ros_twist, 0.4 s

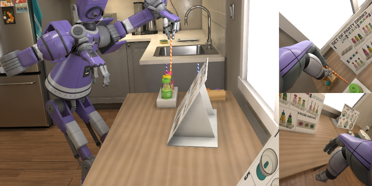R 405 -289 227, -1 0 -100, 97 -24 -1, 67, tips 15 6 125, 24 88 126, 7 88 125, -10 40 66. L 504 159 361, 0 0 -100, -99 -17 0, 0, tips 17 -35 125, 17 -53 126, 7 -44 64, -10 -42 57. Base. Camera 1312 -1229 548, -57 77 -28, 81 58 -6

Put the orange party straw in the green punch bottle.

right_twist: {linear: {x: 0.000, y: 0.000, z: 0.000}, angular: {x: 0.00, y: 0.00, z: 0.00}}
right_gripper: {position: 0.067}
right_thumb: {thumb_x: 0.000, thumb_y: 0.000, thumb_z: 0.000}
right_index: {index_x: 0.000, index_y: 0.000, index_z: 0.000}
right_middle: {middle_x: 0.000, middle_y: 0.000, middle_z: 0.000}
right_ring: {ring_x: 0.000, ring_y: 0.000, ring_z: 0.000}
left_twist: {linear: {x: -0.057, y: -0.031, z: -0.036}, angular: {x: 0.00, y: 0.00, z: 0.00}}
left_gripper: {position: 0.000}
left_thumb: {thumb_x: -0.003, thumb_y: 0.000, thumb_z: 0.000}
left_index: {index_x: 0.000, index_y: 0.000, index_z: 0.000}
left_middle: {middle_x: 0.000, middle_y: 0.000, middle_z: 0.004}
left_ring: {ring_x: 0.000, ring_y: 0.001, ring_z: 0.003}
cmd_vel: {linear: {x: 0.000, y: 0.000}, angular: {z: 0.000}}
